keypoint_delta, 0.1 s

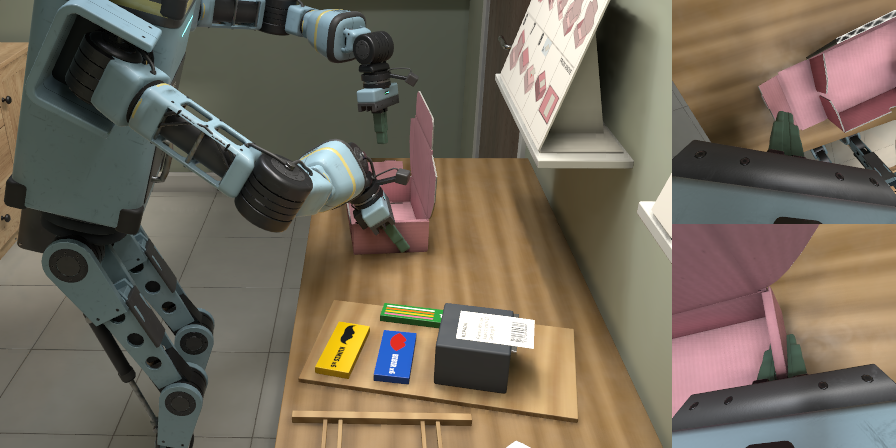R 122 750 1369, 55 84 3, 5 0 -100, 10. L 98 648 1692, 10 98 -17, -54 -9 -84, 0. Base. Camera 770, -1 46 89, 100 1 0

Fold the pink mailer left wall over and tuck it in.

R499516501507497495506497504 L500509520511497493506499496 B500500500
